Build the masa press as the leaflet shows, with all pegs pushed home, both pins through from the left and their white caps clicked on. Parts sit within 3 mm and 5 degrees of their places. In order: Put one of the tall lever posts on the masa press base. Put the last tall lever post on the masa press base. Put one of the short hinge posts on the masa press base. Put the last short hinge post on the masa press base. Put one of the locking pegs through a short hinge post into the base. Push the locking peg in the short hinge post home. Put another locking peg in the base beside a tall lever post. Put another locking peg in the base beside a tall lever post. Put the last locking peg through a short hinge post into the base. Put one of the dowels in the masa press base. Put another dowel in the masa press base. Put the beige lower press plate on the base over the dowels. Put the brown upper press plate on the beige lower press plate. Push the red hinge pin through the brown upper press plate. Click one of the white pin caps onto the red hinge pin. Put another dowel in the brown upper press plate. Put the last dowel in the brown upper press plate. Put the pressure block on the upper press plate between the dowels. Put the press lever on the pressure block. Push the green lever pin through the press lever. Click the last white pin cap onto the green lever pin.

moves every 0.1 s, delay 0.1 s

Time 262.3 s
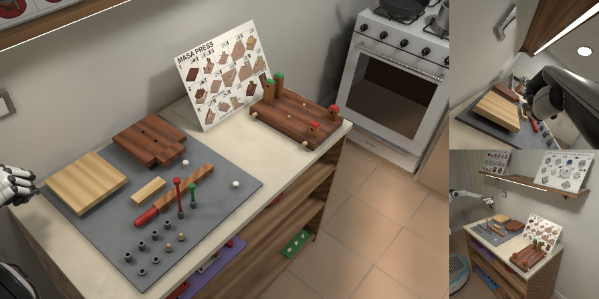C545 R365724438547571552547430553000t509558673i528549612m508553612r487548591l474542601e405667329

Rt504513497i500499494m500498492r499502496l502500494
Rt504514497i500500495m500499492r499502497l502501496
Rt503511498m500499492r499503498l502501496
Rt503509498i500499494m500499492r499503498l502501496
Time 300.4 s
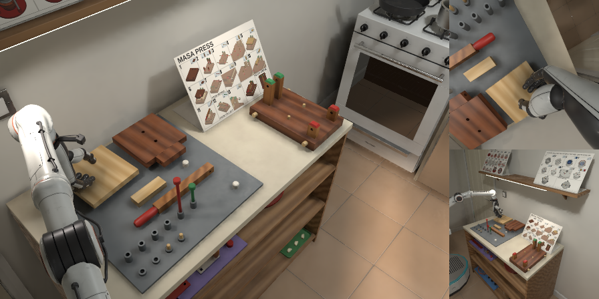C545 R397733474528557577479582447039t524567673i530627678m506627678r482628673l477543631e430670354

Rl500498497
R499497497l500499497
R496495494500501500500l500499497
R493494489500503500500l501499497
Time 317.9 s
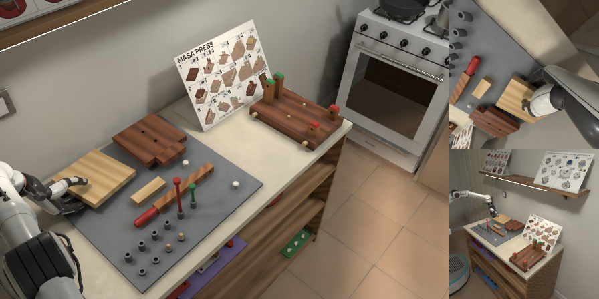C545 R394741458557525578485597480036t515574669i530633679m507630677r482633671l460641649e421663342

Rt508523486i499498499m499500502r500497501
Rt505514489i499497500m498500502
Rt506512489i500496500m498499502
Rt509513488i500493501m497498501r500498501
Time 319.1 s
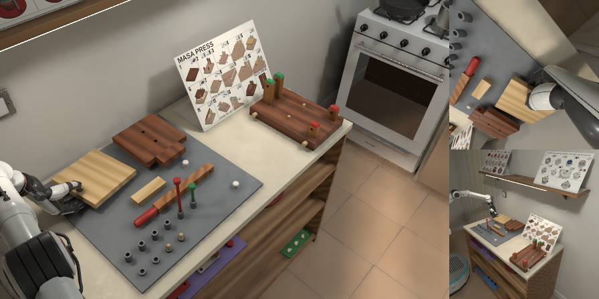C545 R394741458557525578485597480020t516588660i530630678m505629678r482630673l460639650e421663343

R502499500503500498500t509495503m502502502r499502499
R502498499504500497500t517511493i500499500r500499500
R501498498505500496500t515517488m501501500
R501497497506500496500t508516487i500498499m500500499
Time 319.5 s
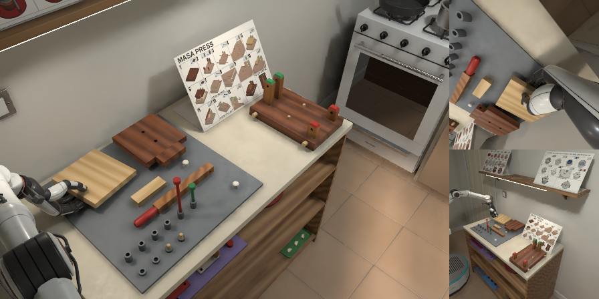C545 R393741457558521579487598484018t532592658i530630678m507631679r482631673l460638651e420663341

R500497496508500495500t503514487m499498498
R500497495509500494500t503517485i500496500m498497498r500497500l500504498
R499497495508501494500t502517487i500492501m498493499r500494500l500504498
R498498496508501495500t490509494i500489502m498490499r501493500l500502499
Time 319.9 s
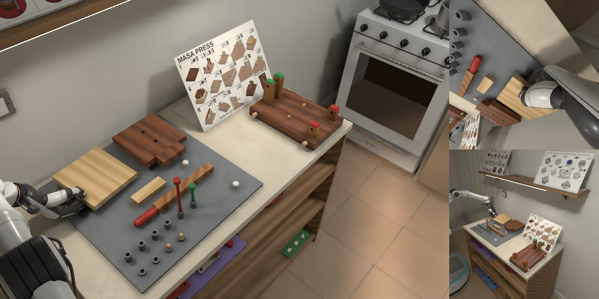C545 R393739455559509580493600494014t538600651i530636677m505633677r482630672l460641649e418663340

R498499497508500495500t481496503i501489502m499487500r501494500l499499500
R498499497507500496500t481496503i502488502m501488500r501497501
R499499497505500497500t488494503i503486501m503487499r501499501
R500499498504500498500t507495504i500497500m502499500r500502500l501496502
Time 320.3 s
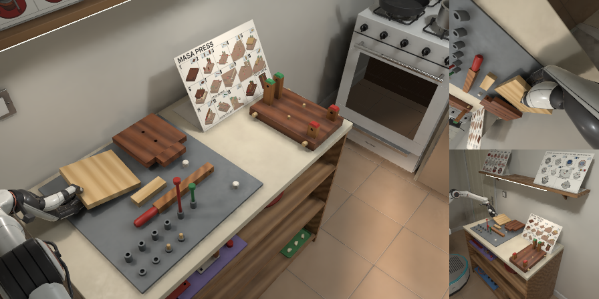C545 R391739454559501581497600500022t520586661i531630678m505629678r483629673l459640649e416663339

R501499498503500498500t508490506i498498500m503500499r499503499
Rt510489506
Rt515497501i497498501m502501500r499501500l500500501
Rt517514490m501502500r500499500l500501500
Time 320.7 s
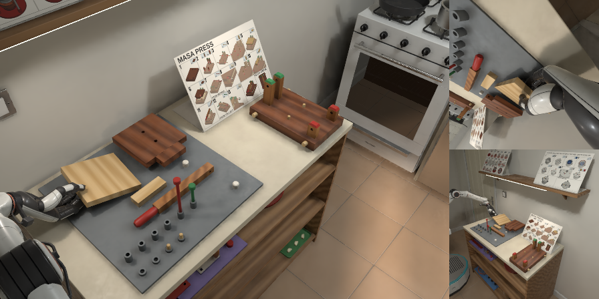C545 R391738454559499581498600503032t534576667i529629678m507629678r482632672l460637651e416663338

Rt511520486i500498501m499502500l499503499
R501500500t503518487i502498501m498502500l499503498
Rt497520484i504496500m497500500
Rt498522482i505496500m496498500
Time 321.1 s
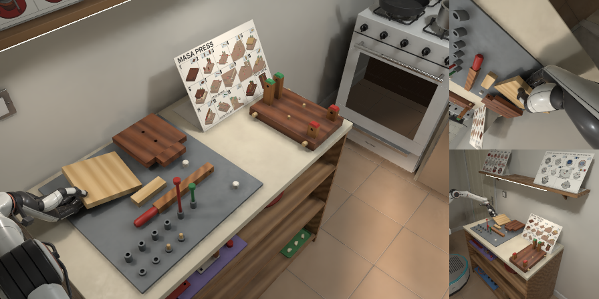C545 R391738454559499581498600502019t543593656i529634678m506632678r482631672l460636651e416663338

Rt498521481i505495500m496495499
Rt493517485i503489501m498494499
Rt489502500i501486502m500495499
Rt486494506m502495499
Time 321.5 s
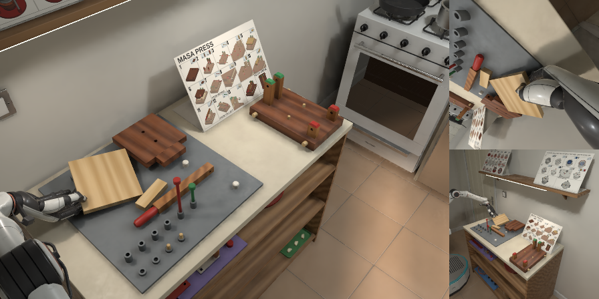C545 R391738454559500581498600501012t544600651i532637677m503631679r482631672l460636651e416663338

Rt499478515i499487501m504495498
Rt495474516i497487501m506495498
Rt497472514i495487500m505495498
Rt502478510i494491500m503501500
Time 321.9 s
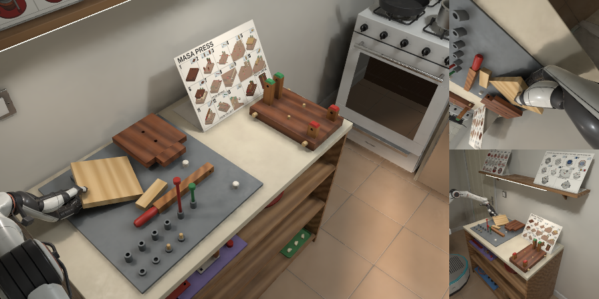C545 R391739454559499581498600502033t537571671i529626678m509625677r482631672l460636651e416663338

Rt500479508i496495501m500506502
Rt488482506i499501501m496508501
Rt476488503i503505501m494510501
Rt476496501i506508500m494510500
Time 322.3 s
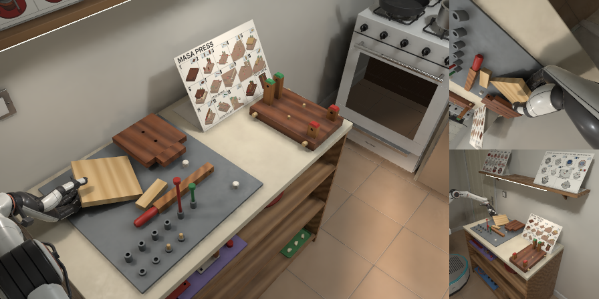C545 R391738454559499581498600502061t525547679i527629679m506630678r482631672l460635652e416663338

Rt484500499i507507498m494509499
Rt492501499i506505498m497504498
Rt496501499m501500498
Rt497501499i498496500m505498498r500498501
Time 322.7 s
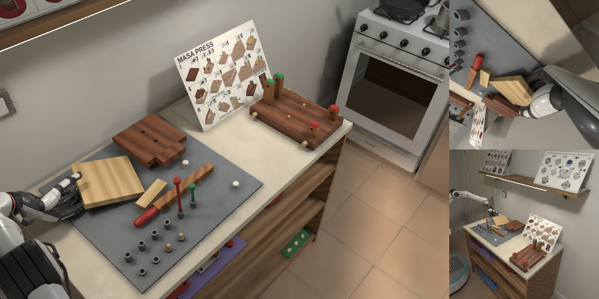C545 R391738454559499581499600502066t509547679i535636677m502633678r482631672l460635652e416663338

Ri495494501m506495499
R503501500498500501500t513486498i495490501m502501500r500494500l501493503
R507501502494500504500i498495501m500503501r500489500l501487503
R509500503492500506500t511518497i499495501m499499501r500496500l500493502
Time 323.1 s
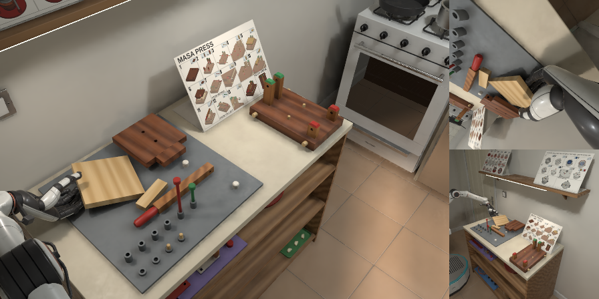C545 R392739455559504581495600499070t518538677i530629678m505631678r482624673l461628655e417662339

R508499504491500507500t505535494i500491501m500494500r500498500
R507498505491500507500t504543489i500486500m500490499r500498500
R506498505491500507500t503529489i500485500m500492499
R505498503492500506500t502515493r500500499
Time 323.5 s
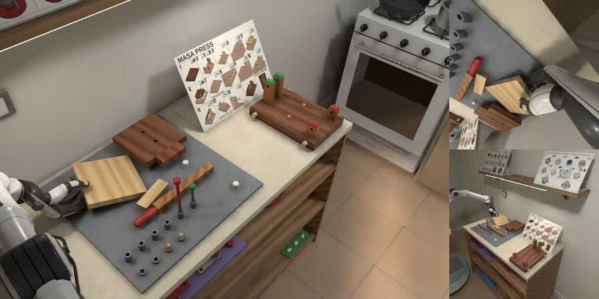C545 R395740456558521579485598485020t524580668i530620678m505622677r482622673l461626655e422660340

R505499502493500506500t500503500m500498500r500497500l500498500
R505498502494500505500t499494504i500495500m500501501r500498500
R504498501495500504500t498487506i500499500m500503501r500499500
Rt498485506i500503500m500504501r500502500
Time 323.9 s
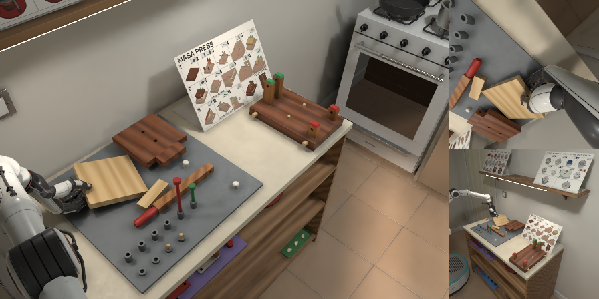C545 R396741457555533576478594475024t523576671i530620679m505622678r482620673l461624655e424659342

R501499499499500501500t498472507i500481500m500484501r500481500l500481501
Rt500466503i500474499m500481500r500479500l500482501
Rt500473501i500471497m500480499r500481499
Rt500483500i499480497r500494499l501495499
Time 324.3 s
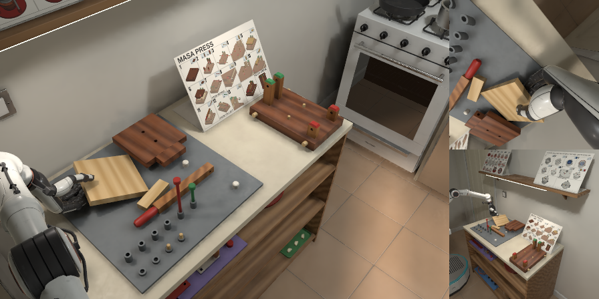C545 R396741457555534576477594474041t522540677i530600678m505604678r482600673l460607656e425659342

Rr500499500
Rt500497500r500501500
Ri500497499l500499500
Ri500499499r500501500
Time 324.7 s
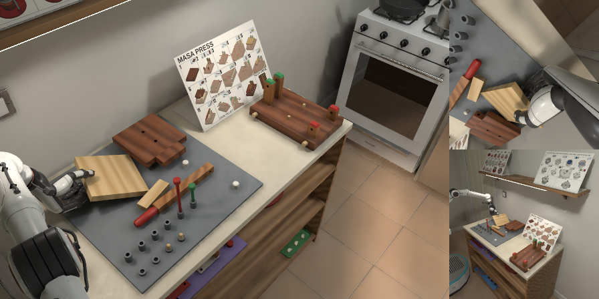C545 R396741457555534576477594474041t521533677i529591677m505600678r482600672l461603655e425659342

R501498498i500501500
R501499496i500502500
R502499493500501500500i500501500
R502499490i500501500
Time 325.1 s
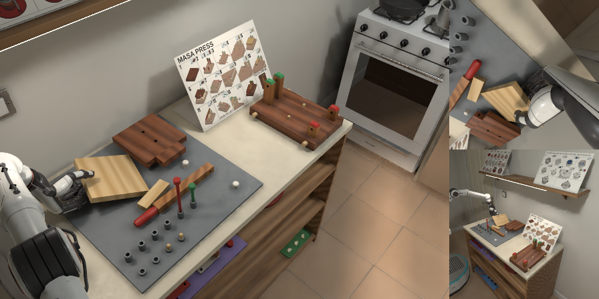C545 R397741456556534576477594475044t521533677i530597678m505600678r482600672l461603655e425658341

R503498488
R504498487500501500500i500499500
R504499487
R504499488i500498499
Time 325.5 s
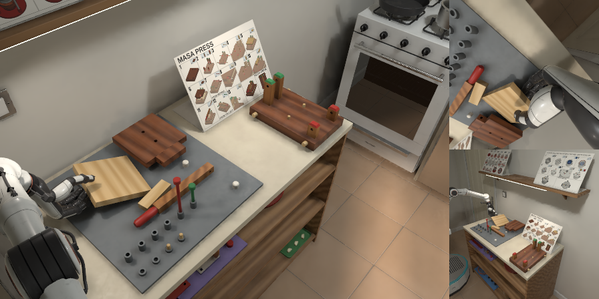C545 R398741451556534575477594475045t521533677i530600678m505600678r482600672l461603655e426655338

R505499487499501500500
R506498487
R506498488500501500500
R506499490500501500500
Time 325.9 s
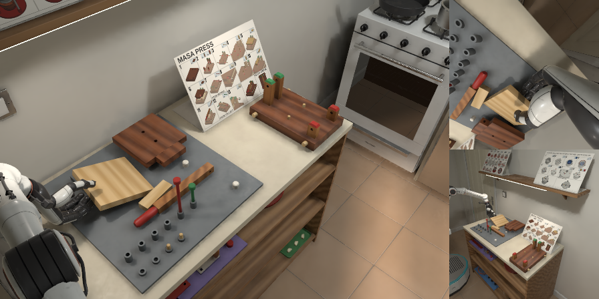C545 R400741446557534575477594475045t521533677i530600678m505600678r482600672l461603655e428651335

R505499491i500497500
R504499493500501500500
R503499495i500500501
Ri500502500
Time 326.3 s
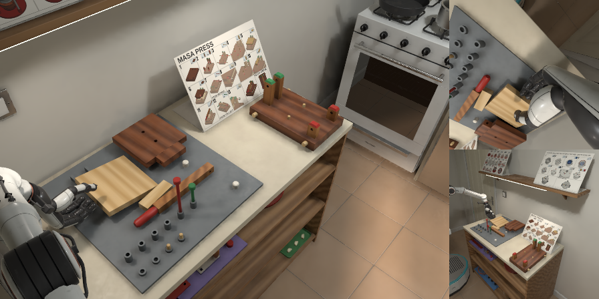C545 R402741443558534574476594475044t521533677i530598678m505600678r482600672l461603655e429649333

hold
Ri500501500
Rt500497500i500503500m500502500r500503500l500503500
R502500498500501500500t500492500i500508500m500507500r500508500l500508500
R504500497499502500500t500487500i500513500m500513500r500513500l500511500
R506500496499502499500t500484500i500516500m500516500r500516500l501512500
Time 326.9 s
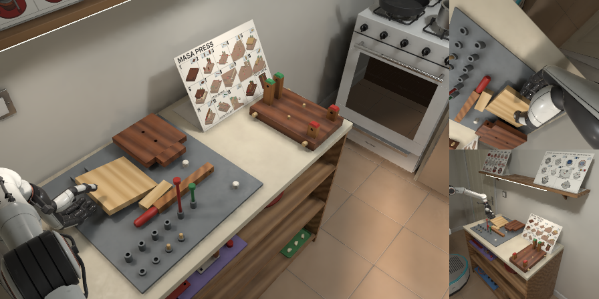C545 R402741442559534574476594475055t521528677i530605678m505605678r482606672l461609655e429649334

R506500495500503499500t500483500i500517500m500517500r500517500l500516500
R506500495500503499500t500485500i500514500m500514500r500514500l500512500
R506500495499503499500
R506500496l500504499
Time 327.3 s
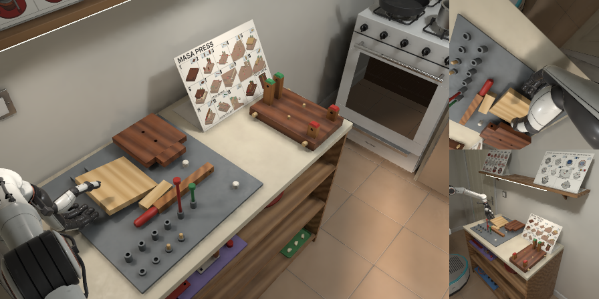C545 R405741441562534571477594475096t521508677i530625678m505625678r482626672l461627655e429649334

R505499496499502500500
R504499497
R502499499500501500500
hold
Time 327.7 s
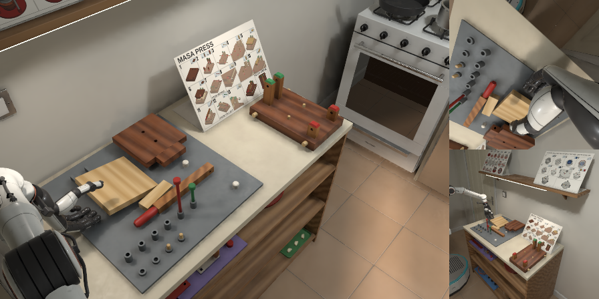C545 R406742439563535569476594475100t521505677i530627678m505627678r482627672l461629654e429649334

hold
R502500500500500499500
R504500502499500498500
R506500506498500498500
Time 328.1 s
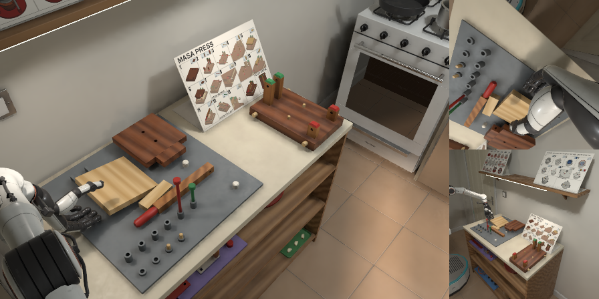C545 R407742440564534569477594475100t521505677i530627678m505627678r482627672l461629654e429650334

R508499508498500498500
R510499510498500498500
R512499511
R512500511
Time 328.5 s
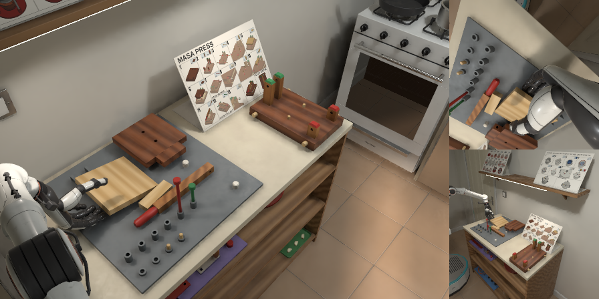C545 R410742444565534568480594471100t521505677i530627678m505627678r482627672l461629654e429652337

R511499510
R510499509
R509499508
R506500506
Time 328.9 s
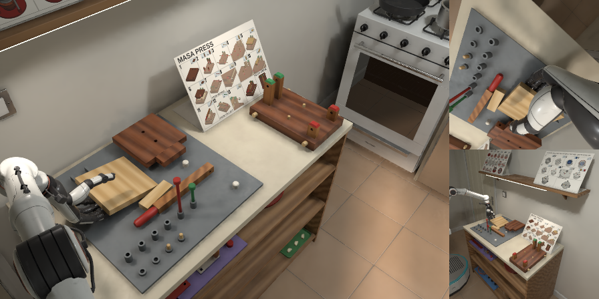C545 R415742448565534568480594472100t521505677i530627678m505627678r482627672l461629654e431653339

R504499504
hold
R501499500
Rl499502499
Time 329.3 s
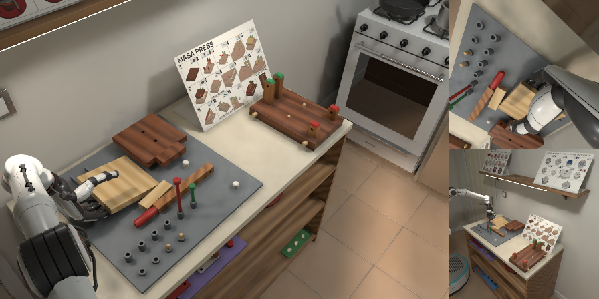C545 R416742450565534568480594472101t521505677i530628678m505627678r482627672l461630654e431653340

hold
Rt500503500m500497500r500497500l499500500
Rt500505500m500495500r500494500
Rt500505500m500495500
Rt500505500m500501500r500499500l500501500
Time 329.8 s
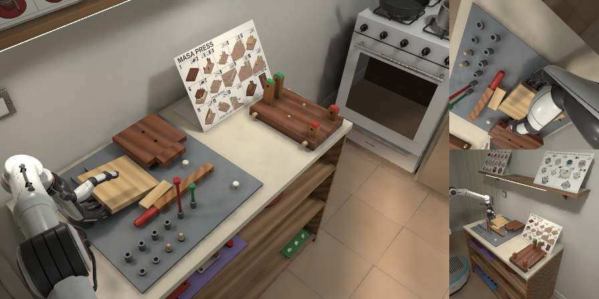C545 R416742450565534568481594471096t521509677i530627678m505624678r482624672l461628655e431653340

Rt500505500m500501500
Rt500504500
Rt500504500
Rt500504500
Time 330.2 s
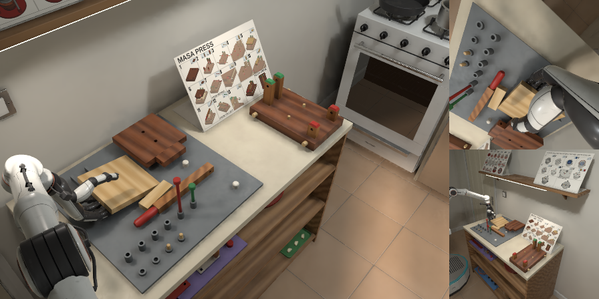C545 R416742450565534568480594472091t521515677i530627678m505626678r482625672l461629654e431653340

Rt500504500
Rt500503500
Rt500503500
Rt500503500
hold
Rt500502500
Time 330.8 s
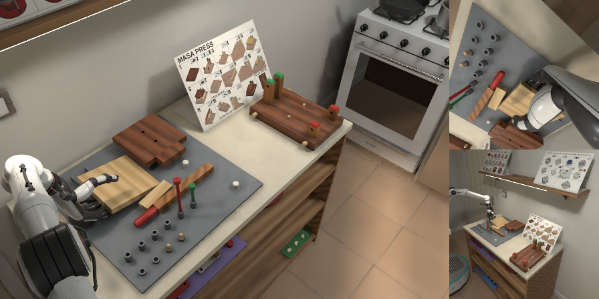C545 R416742450565534568480594472084t522521677i530627678m505626678r482625672l461629654e431653340

Rt500502500
hold
Rt500502500
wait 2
Rt499497500
Rt500504499i500496500m500498499l500498501
Rt501515498i500490500m500495499r500497500l500497501
Rt502527495i499484500m500492499r500496500
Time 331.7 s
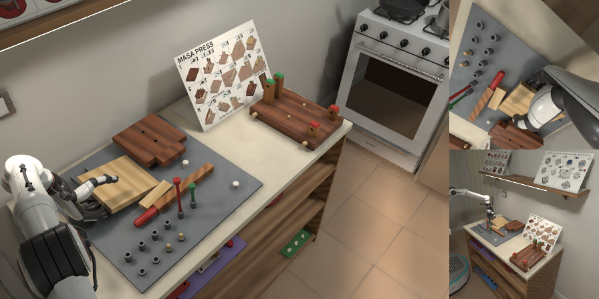C545 R416742450565534568480594472075t522528676i530624678m505624677r482624672l461627655e431653340

Rt501524495i499485500m500492500r500495500l499500500
Rt501520495i500483499m500489499r500496500l499502499
Rt501514497i500484498m500489499r500496500
Rt500511498i500485498m500489499r500496500
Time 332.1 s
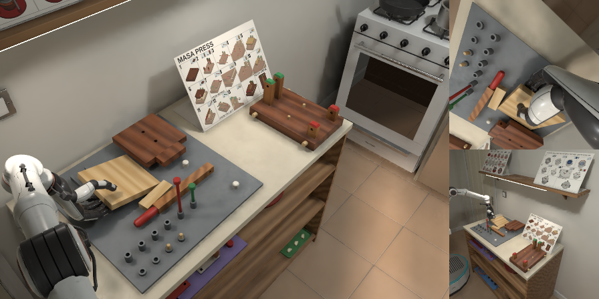C545 R416742450565534568480594472032t524556670i530608677m505611676r482618672l462622656e431653340

Rt500508498i500487498m500491499r500496500
Rt500507499i500489499m500492500r500496500
Rt500506499i500489499m500494500r500496500
Rt500507499i500489498m500495500r500496500
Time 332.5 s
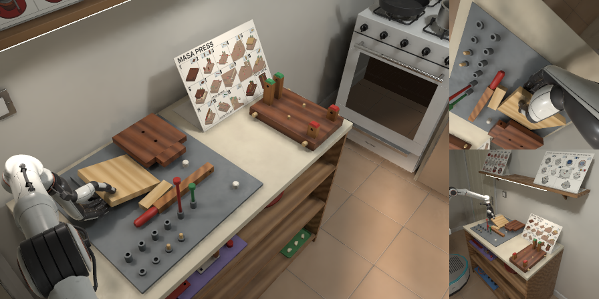C545 R416742450565534568480594472018t524562670i530601677m505601676r482613672l462622656e431653340

Rt501509497i500488497m500494499r500496500
Rt501510497i499487497r500496500
Rr500496500
Rt501511496r500496500
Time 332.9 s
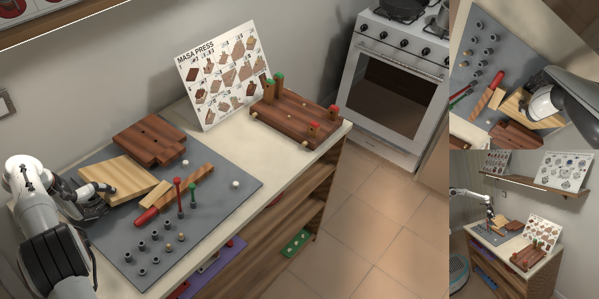C545 R416742450565534568480594472017t524562671i529600677m505600677r482608672l462622656e431653340

Ri500486497m501494499r500496500
R500498498r500496500
R499497497r500496499
R498496496t501512495r500496499
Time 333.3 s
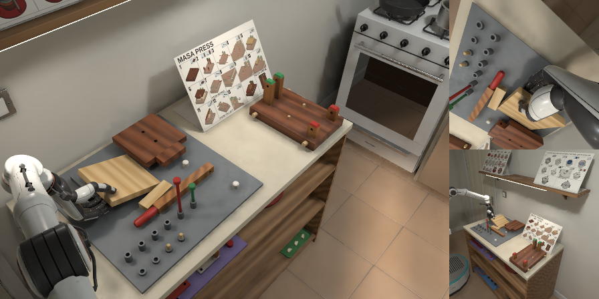C545 R415742449565534568480594472016t524562671i530600677m506600677r482603672l462622656e431653340

R497494496
R497492496r500498500
R497490496r500498500
R497490496t501513495m500493498
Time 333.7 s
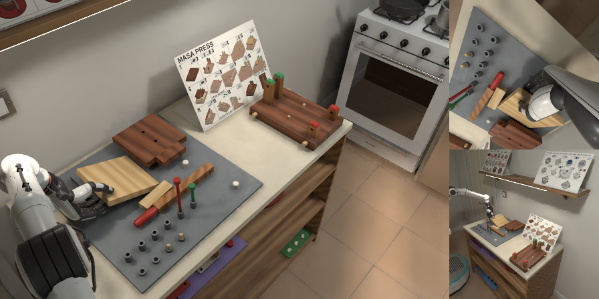C545 R414740448565534568480594471017t523562671i530600677m506600677r482600672l462622656e431652339

R498490497r500498500
R499492498
R500494499t502515494
R500496499
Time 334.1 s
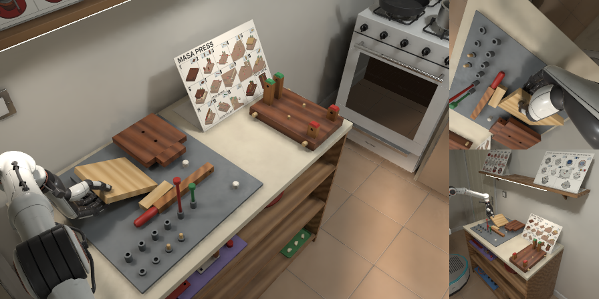C545 R413737447565535568480594471017t523561672i530599677m506600677r482600672l462622656e431651338

hold
hold
hold
R500498499502500499500t502516493
R500498498503500498500
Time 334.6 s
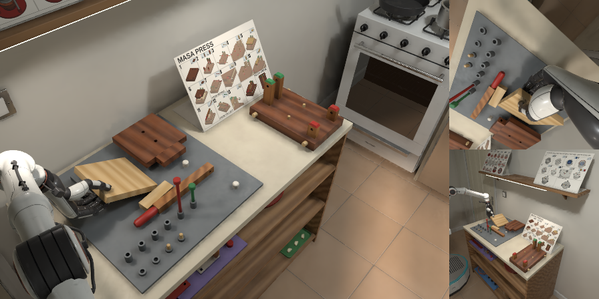C545 R413736447565534568481594472017t523561672i530599677m506600677r482600672l462622656e431651338

R500498498504500496500
R500497498505500496500
R499497497506500495500t503517492
R499496497507500494500
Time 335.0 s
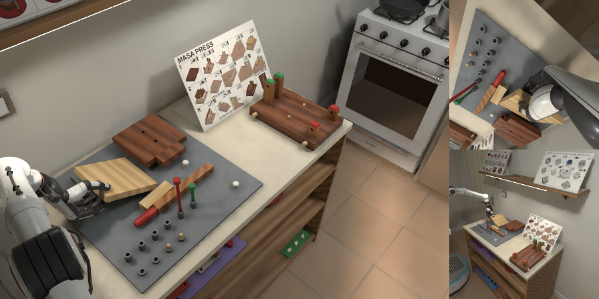C545 R413736447567525570486597478018t522560673i530598677m506600677r482600672l462622656e429651337

R499496497507500494500
R500496498506500495500t505520491i499489498
R500497498506500496500
R499497499505500496500
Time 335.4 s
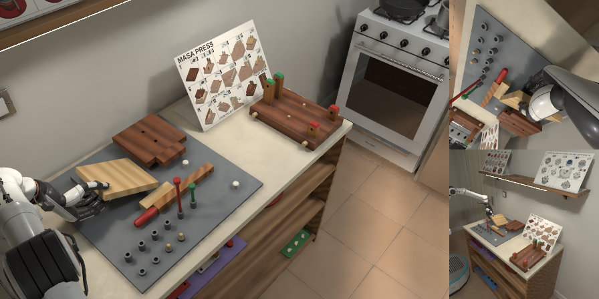C545 R413734446568515571494599485019t522559673i530598677m506600677r482601672l462622656e427652336

R499497499504500497500
hold
hold
R501498499502500500500
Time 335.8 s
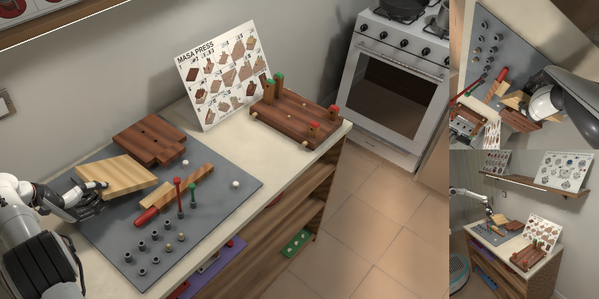C545 R412734446569511572496599488019t522559673i530598677m506600677r482601672l462622656e426653336

hold
Rt506521490i500490498r500498500
hold
hold
hold
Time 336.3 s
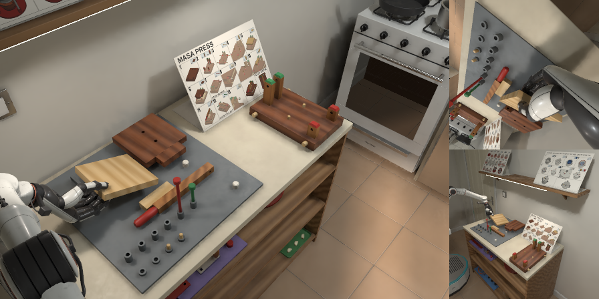C545 R412734446569511572496599488019t522559673i530598677m506600677r482601672l462622656e426653336

hold
Rt507522490i499490498
hold
hold
R500492499
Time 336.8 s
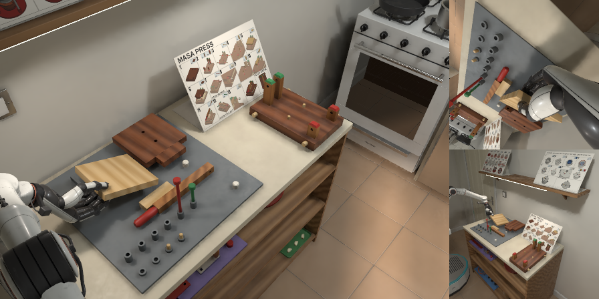C545 R412734446569511572496599488019t523559673i530598677m506600677r482601672l462622656e426653336

R500486498
R499479497
R499475496
R501472494
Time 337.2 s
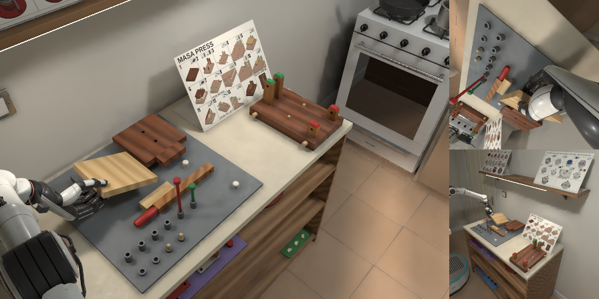C545 R412728445569511572496599488019t523559673i530598677m506600677r482601672l462622656e428650334

R505470493
R509471491501500500500
R513474489t506523489r500498500
R516476487501500500500
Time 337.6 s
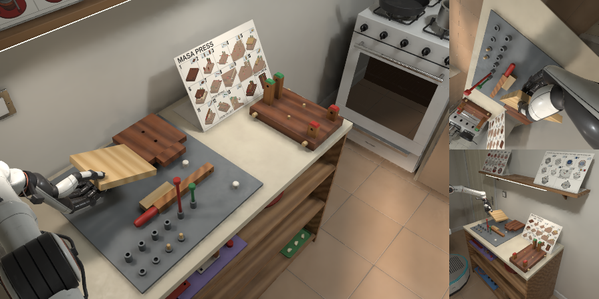C545 R414716442568512572496599487019t523559673i530599677m506600677r482601672l462622656e432644328

R518476486501499501500
R519476485
R520476485500500500500
R519478486500500500500
